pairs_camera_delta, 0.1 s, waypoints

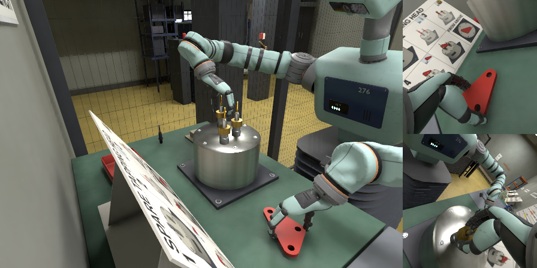R 60 -66 668, 2 90 44, 72 29 -63, 30, tips 13 18 104, 18 61 105, 3 60 106. L 197 210 491, 3 88 47, 99 -8 9, 64, tips 13 -3 105, 18 -79 105, 3 -79 105. Base. Camera 429, -3 -90 -44

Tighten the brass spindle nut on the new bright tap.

R: position x=+1 y=+2 z=+1 rotation rx=+0.1 ry=-5.8 rz=-3.5 grip=-6 thumb thumb_x=+0 thumb_y=+3 thumb_z=+0 index index_x=+0 index_y=-3 index_z=+0 middle middle_x=+0 middle_y=-3 middle_z=+0 | L: position x=+0 y=+0 z=+0 rotation rx=+0.1 ry=+0.0 rz=+0.1 grip=-15 thumb thumb_x=+3 thumb_y=-33 thumb_z=-5 index index_x=+0 index_y=+21 index_z=+0 middle middle_x=-1 middle_y=+11 middle_z=-1 | base forward=+0 left=+0 turn_left=+0.0
